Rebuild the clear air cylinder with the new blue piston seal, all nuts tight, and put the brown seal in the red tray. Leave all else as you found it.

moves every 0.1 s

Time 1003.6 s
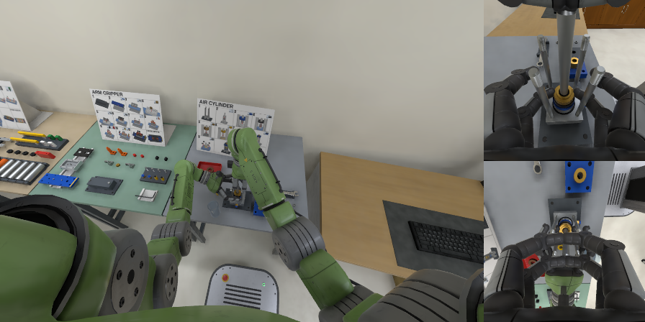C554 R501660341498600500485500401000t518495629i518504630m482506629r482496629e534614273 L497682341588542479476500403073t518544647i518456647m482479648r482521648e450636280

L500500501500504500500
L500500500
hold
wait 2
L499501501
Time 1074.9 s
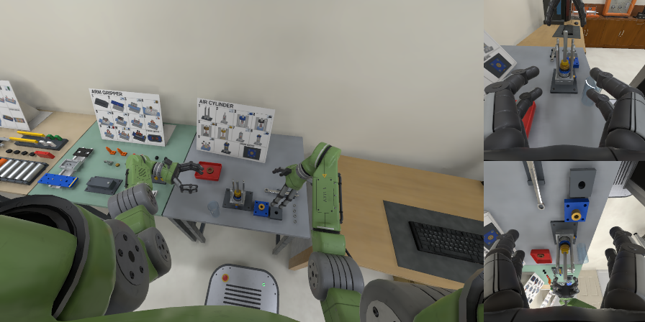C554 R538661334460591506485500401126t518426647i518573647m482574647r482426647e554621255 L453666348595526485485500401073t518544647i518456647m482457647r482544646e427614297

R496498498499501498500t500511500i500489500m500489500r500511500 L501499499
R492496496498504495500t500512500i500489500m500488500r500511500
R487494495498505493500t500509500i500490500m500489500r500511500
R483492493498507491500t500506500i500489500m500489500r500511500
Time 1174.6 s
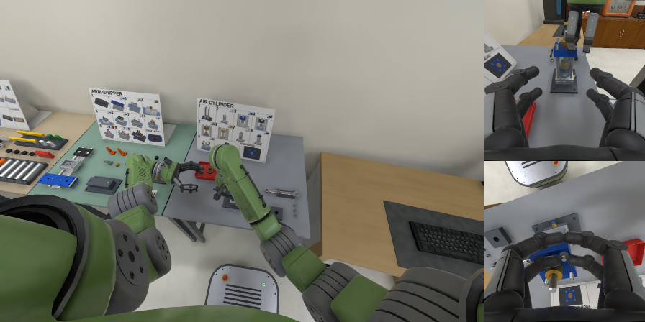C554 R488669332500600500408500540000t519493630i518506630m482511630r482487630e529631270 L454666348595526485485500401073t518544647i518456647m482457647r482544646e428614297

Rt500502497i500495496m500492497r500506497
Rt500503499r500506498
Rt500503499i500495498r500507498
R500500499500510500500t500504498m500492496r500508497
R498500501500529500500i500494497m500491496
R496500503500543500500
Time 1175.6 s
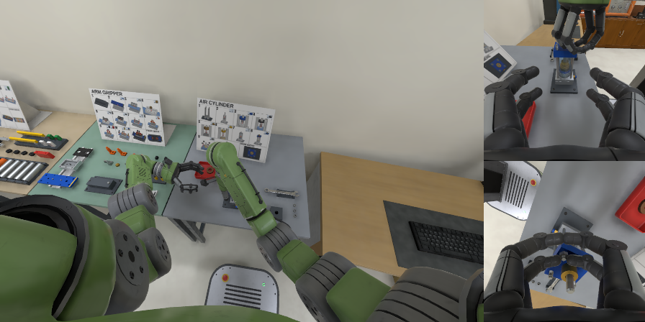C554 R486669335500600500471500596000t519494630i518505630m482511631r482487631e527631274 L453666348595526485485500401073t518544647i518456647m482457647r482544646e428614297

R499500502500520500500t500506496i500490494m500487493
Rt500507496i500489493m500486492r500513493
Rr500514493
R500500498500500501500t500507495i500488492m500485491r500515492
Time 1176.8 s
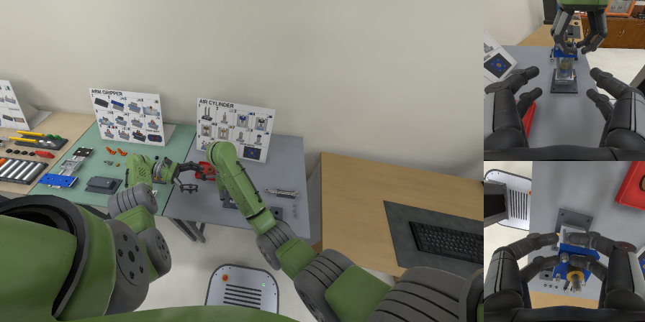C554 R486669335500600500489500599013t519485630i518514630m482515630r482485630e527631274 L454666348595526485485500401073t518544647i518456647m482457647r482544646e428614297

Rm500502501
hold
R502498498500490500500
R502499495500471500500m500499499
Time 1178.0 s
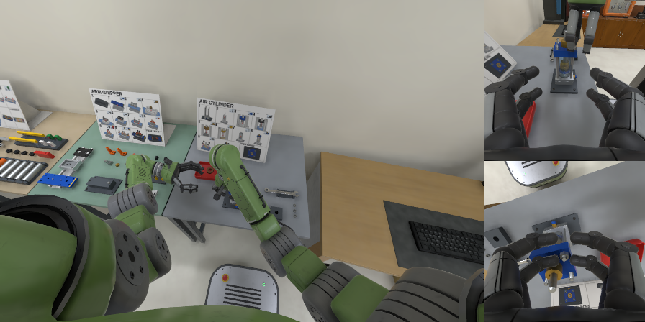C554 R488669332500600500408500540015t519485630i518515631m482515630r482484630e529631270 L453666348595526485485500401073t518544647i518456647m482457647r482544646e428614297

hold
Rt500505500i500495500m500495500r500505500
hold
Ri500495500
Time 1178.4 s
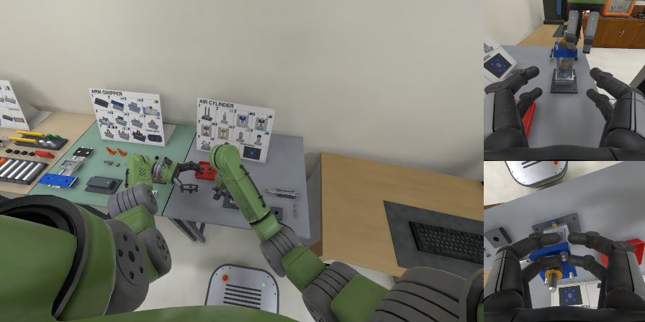C554 R488669332500600500408500540007t519489630i518512631m482512630r482487631e529631270 L454666348595526485485500401073t518544647i518456647m482457647r482544646e428614297

Rt500503500i500495500m500495500r500499500
R501500499t500503500i500495500m500500501r500499500
Rt500503500i500495500m500501500
Rt500504500i500496500m500501500
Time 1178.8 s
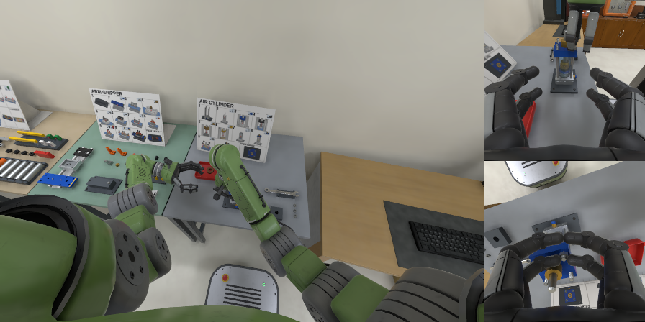C554 R488669332500600500408500540000t519492630i518507631m482511631r482487631e529631270 L454666348595526485485500401073t518544647i518456647m482457647r482544646e428614297

Rt500504500
Rt500501499i500496498m500496499r500503499
Rt500501498i500494496m500494497r500506497
Rt500502497i500493496m500493497r500507497
Rt500503498m500493497
R500500500500511500500
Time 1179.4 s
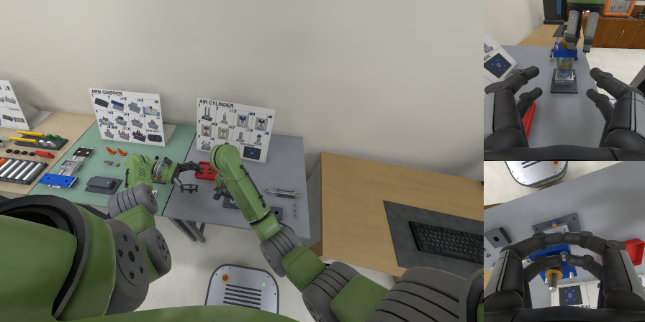C554 R488669332500600500409500541000t519493630i518505630m482511631r482487630e529631271 L454666348595526485485500401073t518544647i518456647m482457647r482544646e428614297

R498500501500529500500i500494497
R496500503500543500500t500504498i500493496m500492496r500507497
R496500504500548500500m500491495r500508496
R497500505500549500500t500505497i500492495m500490495r500509495
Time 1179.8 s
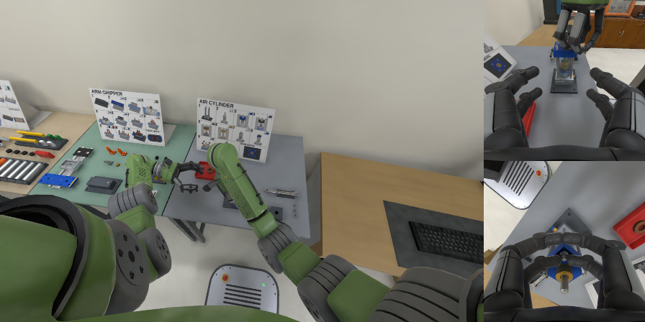C554 R487669334500600500448500585000t519493630i518504630m482511631r482487630e527631273 L454666348595526485485500401073t518544647i518456647m482457647r482544646e428614297

R498500506500549501500i500491495r500510495
R499500505500538501500t500506496i500491494m500489494r500511494
R500500502500520500500i500490493m500488493r500512494
Rt500507496i500489493m500487493r500513494
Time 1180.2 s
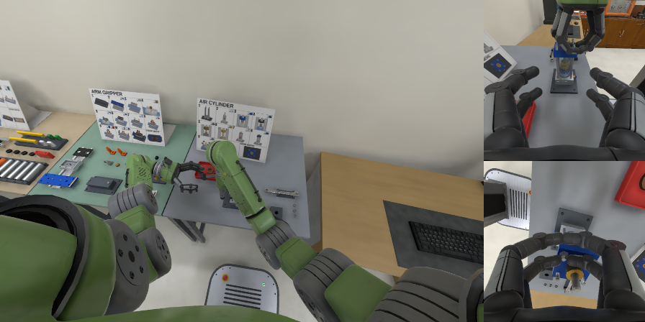C554 R486669335500600500490500599000t519493630i518504630m482511631r482487630e526631275 L453666348595526485485500401073t518544647i518456647m482457647r482544646e428614297

Rr500513493
Rt500508495i500488492m500486492r500514492
Rt500506496i500490493m500488493r500513493
Rt500500498i500498496m500494496r500507496
Rt500494500i500508499m500502499r500500499
Rt500492501i500511501m500505500r500498500
Rr500497501
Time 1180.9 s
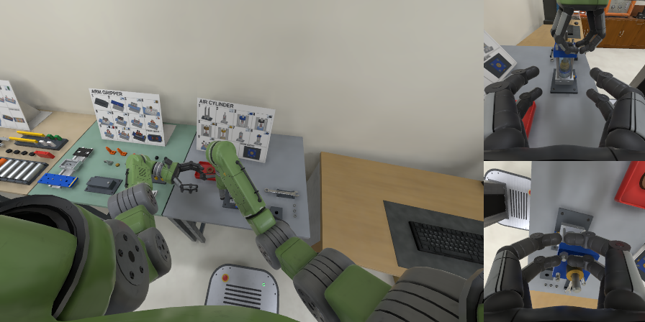C554 R486669335500600500490500599005t519488630i518510629m482512630r482487630e526631275 L453666348595526485485500401073t518544647i518456647m482457647r482544646e428614297

Rm500504501r500497501
hold
hold
R502498497501489501500
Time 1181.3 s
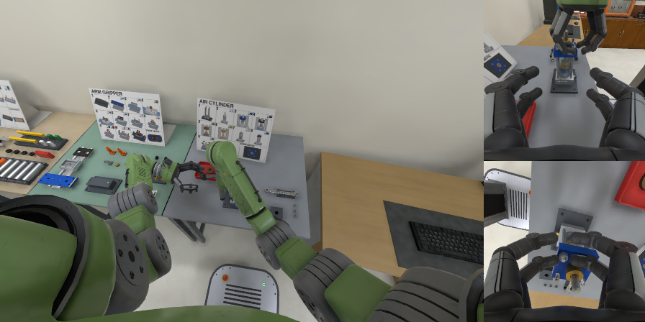C554 R486669335500600500489500599014t519485631i518515631m482516631r482484631e526631274 L454666348595526485485500401073t518544647i518456647m482457647r482544646e428614297

R502499494501471501500
R503499492500457500500r500501500
R504499492500452499500
R506499493500451500500
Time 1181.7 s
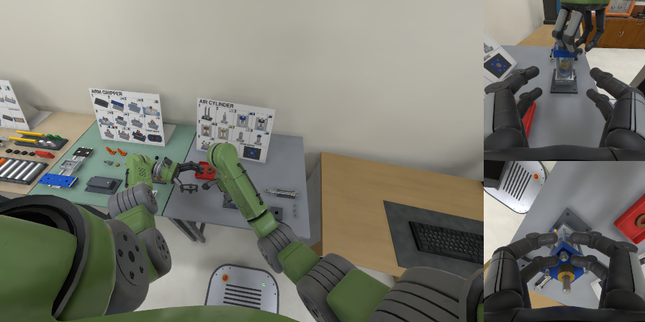C554 R487669333500600500441500581014t519485631i518515631m482516631r482484631e528631272 L454666348595526485485500401073t518544647i518456647m482457647r482544646e428614297

R507500494500451500500
R506500496500462500500
R503499497500481500500
Re500494501
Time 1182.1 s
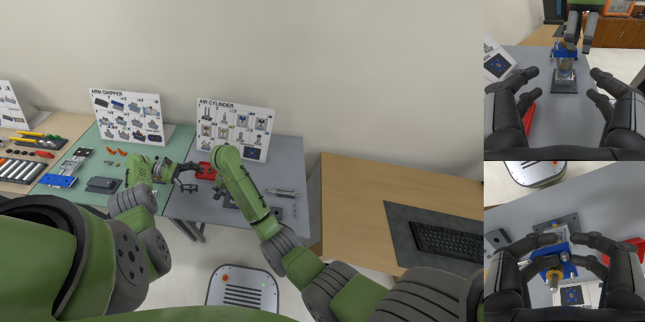C554 R488669332500600500409499540014t519485631i518515631m482516631r482485631e529631270 L454666348595526485485500401073t518544647i518456647m482457647r482544646e428614297

hold
R501500499500500500500
hold
hold
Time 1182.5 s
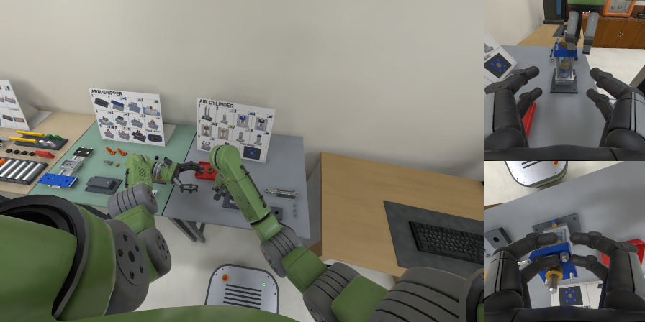C554 R489669331500600500408500540014t519485631i518515631m482516631r482485631e529631270 L454666348595526485485500401073t518544647i518456647m482457647r482544646e428614297

Rt500505500i500495500m500495500r500505500
hold
Ri500495500m500495500r500505500
Rt500504500i500495500m500499500r500500499
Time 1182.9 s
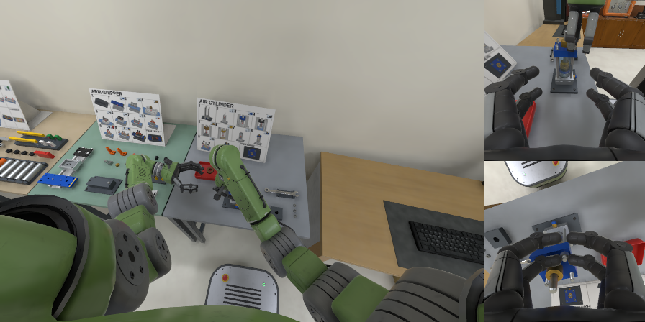C554 R488669332500600500408500540005t519490631i518510631m482512631r482488631e529631270 L454666348595526485485500401073t518544647i518456647m482457647r482544646e428614297

Ri500495500m500500499r500500499
Rt500504500i500495500m500500499
Rt500504500i500496500
Rt500501499i500497498m500497499r500503499
Rt500502497i500495496m500494497r500506497
Rt500503497i500494496m500493497r500507497
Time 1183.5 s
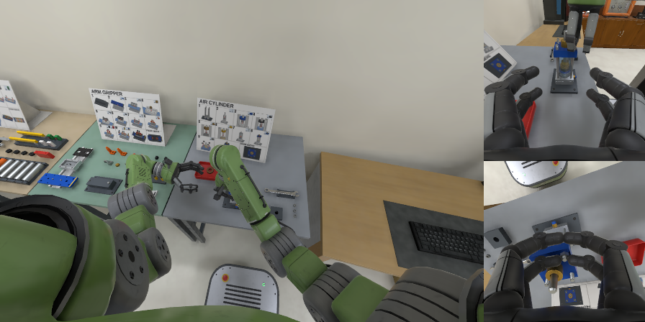C554 R488669332500600500408500540000t519493630i518506630m482512630r482488630e529631270 L454666348595526485485500401073t518544647i518456647m482457647r482544646e428614297

Rt500503498
hold
R499499500500510500500i500494497m500493497r500507497
R497499501500529500500t500504498i500493497m500492497r500508497
R496499503500543500500i500493496m500491496r500509496
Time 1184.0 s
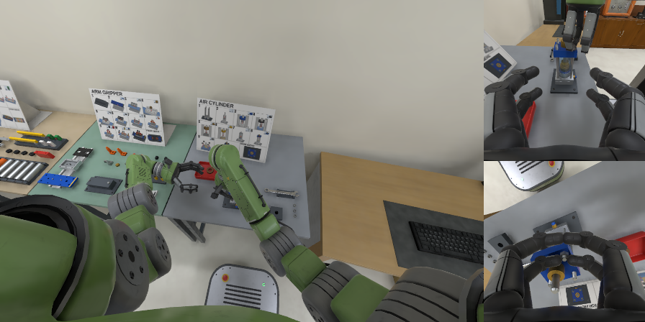C554 R488669332500600500417500556000t519493630i518505630m482512630r482488631e528631271 L453666348595526485485500401073t518544647i518456647m482457647r482544646e428614297

R496500505500548500500t500505497i500492495r500509495
R497500506500549500500i500491495m500490495r500510495
R498500506500549500500t500506496i500491494m500489494r500511494
R499500505500538501500i500490493r500512493
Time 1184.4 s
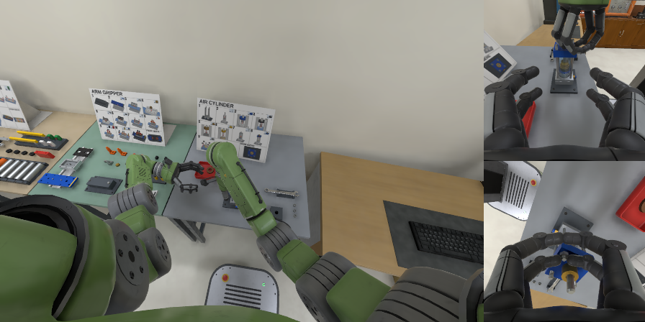C554 R486669335500600500472500596000t519493630i518505630m482511631r482487631e527631274 L454666348595526485485500401073t518544647i518456647m482457647r482544646e428614297

R500499502500519501500t500507496i500489493m500488493r500513493
Rm500488492r500514492
Rt500508495i500488492m500487492r500515492
Ri500487491m500486491r500516491
Rt500507495i500489492m500488492r500514492
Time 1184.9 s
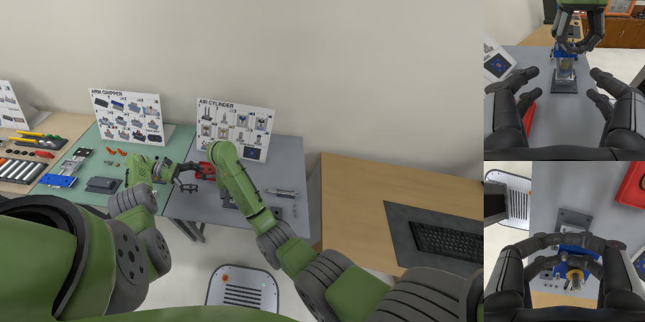C554 R486669335500600500489500599000t519493630i518505630m482511630r482487631e526631274 L453666348595526485485500401073t518544647i518456647m482457647r482544646e428614297

Rt500501498i500497497m500494496r500508496
Rt500494500i500507500m500502499r500500499
Rt500491501i500511501m500505500r500497500
hold
Rr500497500
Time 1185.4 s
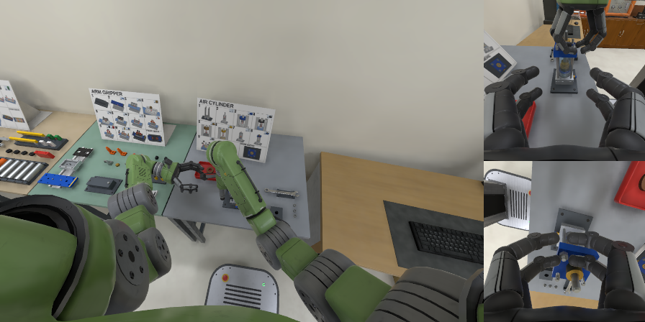C554 R486669335500600500489500599011t519486630i518513630m482514630r482486631e527631274 L454666348595526485485500401073t518544647i518456647m482457647r482544646e428614297

R501500499
hold
R502499497501490500500
R502499494501471500500
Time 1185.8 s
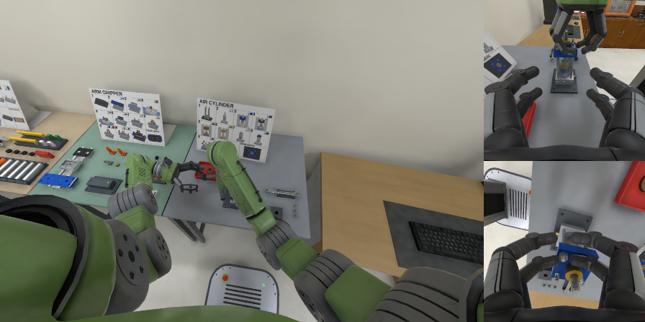C554 R486669335500600500484500599015t519484631i518515631m482516630r482484630e527631274 L454666348595526485485500401073t518544647i518456647m482457647r482544646e428614297

R503499492500457500500
R505499492500452500500
R506499493500452500500
R507499494500452500500
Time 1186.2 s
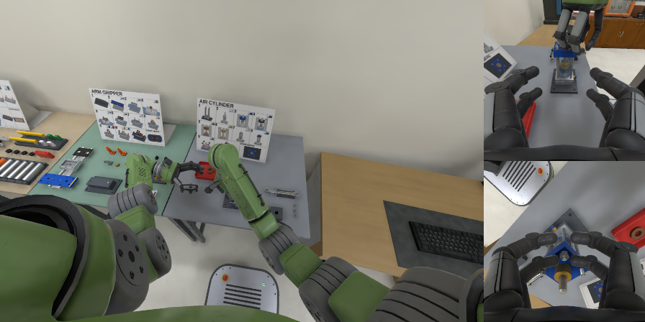C554 R487669333499600500428499569015t519484631i518516631m482516630r482484630e528631271 L454666348595526485485500401073t518544647i518456647m482457647r482544646e428614297

R506499495500462499500
R503500497500480499500
R501499499500494500500
R501500499
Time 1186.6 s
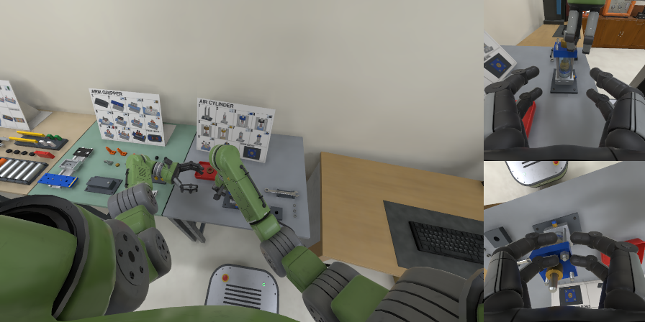C554 R488669332500600500408500540015t519484631i518516631m482516630r482484630e529631270 L454666348595526485485500401073t518544647i518456647m482457647r482544646e428614297

hold
hold
Rt500506500i500495500m500495500r500505500
hold
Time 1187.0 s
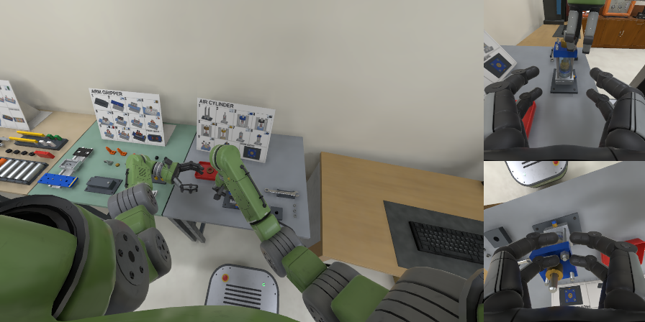C554 R489669332500600500408500540010t519487631i518514631m482514631r482486630e529631270 L454666348595526485485500401073t518544647i518456647m482457647r482544646e428614297

R500499498i500495500m500495500
Rt500504500i500495500m500499500r500505500
Ri500495500m500501500r500500501
Rt500503500i500495500m500501500r500500499
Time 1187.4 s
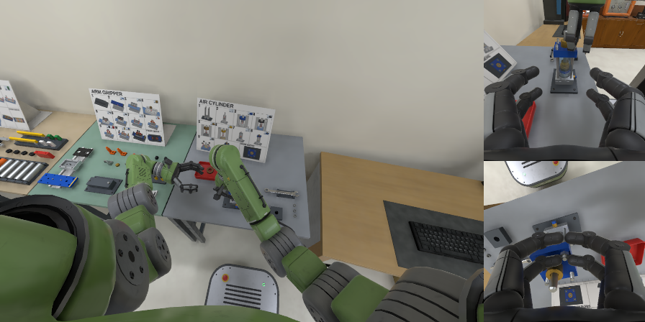C554 R488669332500600500408500540000t519492631i518508631m482512631r482488631e529631270 L453666348595526485485500401073t518544647i518456647m482457647r482544646e428614297

Rt500504500i500496500r500500499
Rt500501499i500497498m500496498r500504498
Rt500502497i500495496m500494497r500506497
Rt500502497i500494496m500493497r500508497
Rt500503498
Ri500494497m500492497r500509497
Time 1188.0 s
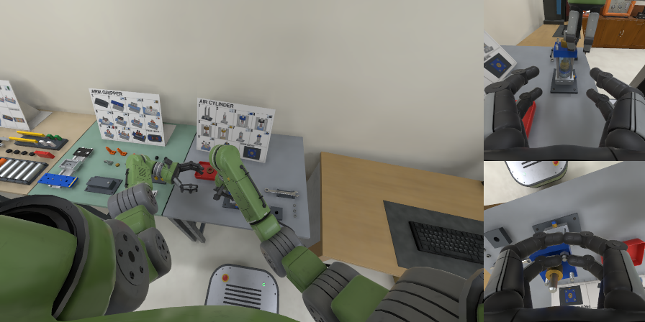C554 R488669331500600500408500540000t519493630i518505630m482512630r482488630e529631270 L453666348595526485485500401073t518544647i518456647m482457647r482544646e428614297

R500500500500510500500t500504498i500493496m500491496r500510496
R497500502500529500500r500510495
R495500503500543500500t500505497i500492495m500490494r500511494
R495500505500549500500m500489494r500512494
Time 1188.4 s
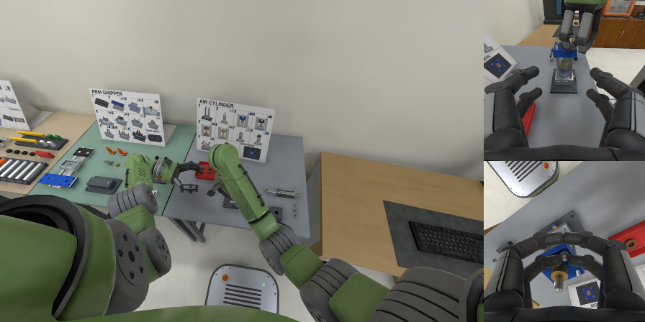C554 R487669333500600500427500569000t519493630i518505630m482512631r482488631e528631272 L453666348595526485485500401073t518544647i518456647m482457647r482544646e428614297

R496500506500549501500t500506496i500491494m500488493r500513493
R498500506500549501500i500490494m500487493r500514493
R499500505500538500500t500507496i500489493r500515492
R500500502500520500500m500486492
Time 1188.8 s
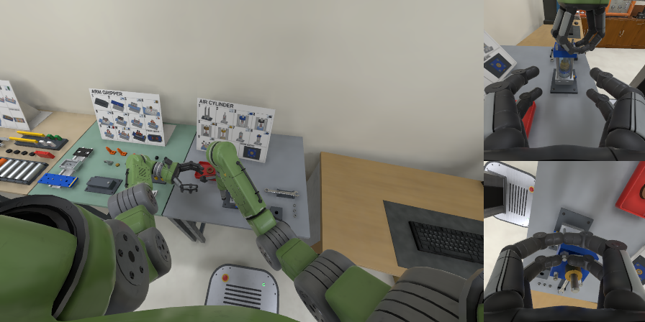C554 R486669335500600500484500599000t519493630i518505630m482512631r482488631e526631274 L453666348595526485485500401073t518544647i518456647m482457647r482544646e428614297

Rt499508495i500488492m500485491r500516491
Ri500487492m500484491r500517491
Rt500509494i500486491m500484490r500518490
Rt500507495i500489492m500485491r500516491
Rt500500498i500497497m500492495r500508495
Rt500493501i500507501m500501499r500500499
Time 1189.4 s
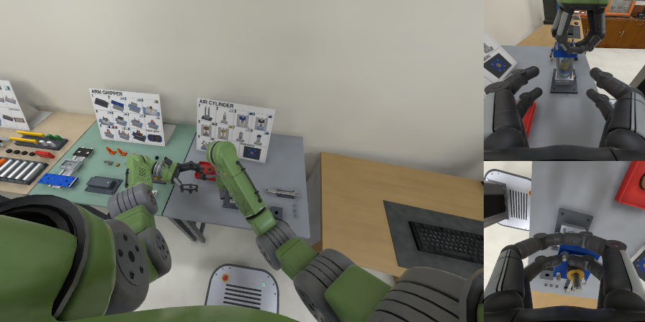C554 R486669335500600500490500599000t518494629i518504629m482512631r482488631e526631274 L453666348595526485485500401073t518544647i518456647m482457647r482544646e428614297

Rt500491502i500511502m500504500r500496500
Rt500493502i500510502r500496500
Rr500495501
Rt500499500r500498500
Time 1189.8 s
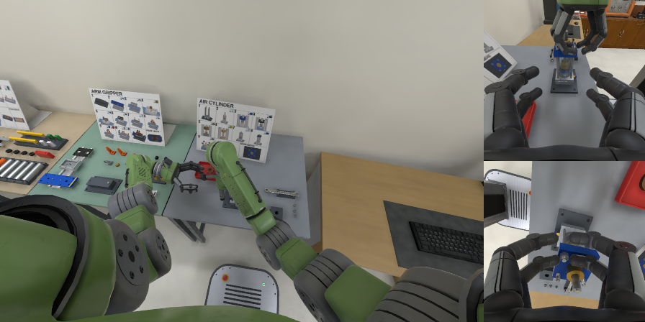C554 R486669335500600500489500599013t518485631i518515631m482515631r482484631e527631274 L454666348595526485485500401073t518544647i518456647m482457647r482544646e428614297

hold
R502499498500489500500r500501500
R502499495500471500500
R503499493500457500500
